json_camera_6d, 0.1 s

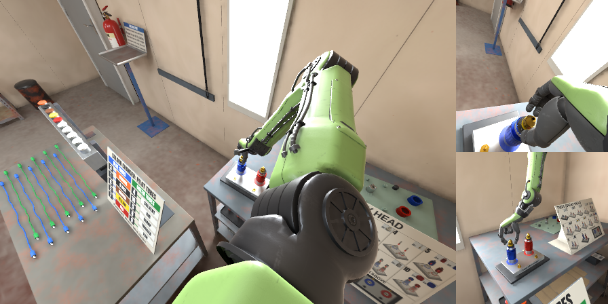R 67 24 834, -7 66 75, -16 -75 64, 32, tips 14 23 125, 24 70 126, 6 71 125, -10 41 65. Base. Head -52 50. Camera 1644, 0 -64 -77
{"arm": {"position": [0.067, 0.024, 0.834], "rotation": [-0.985, 0.074, -0.159, -0.160, -0.749, 0.643], "gripper": 0.032, "thumb": [0.014, 0.023, 0.125], "index": [0.024, 0.070, 0.126], "middle": [0.006, 0.071, 0.125], "ring": [-0.010, 0.041, 0.065]}, "base": [0.000, 0.000, 0.000], "head": [-0.909, 0.873]}

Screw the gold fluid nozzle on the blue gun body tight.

{"arm": {"position": [0.067, 0.024, 0.834], "rotation": [-0.956, 0.228, -0.186, -0.294, -0.719, 0.630], "gripper": 0.032, "thumb": [0.015, 0.023, 0.125], "index": [0.024, 0.071, 0.125], "middle": [0.006, 0.071, 0.125], "ring": [-0.010, 0.041, 0.065]}, "base": [0.000, 0.000, 0.000], "head": [-0.909, 0.873]}
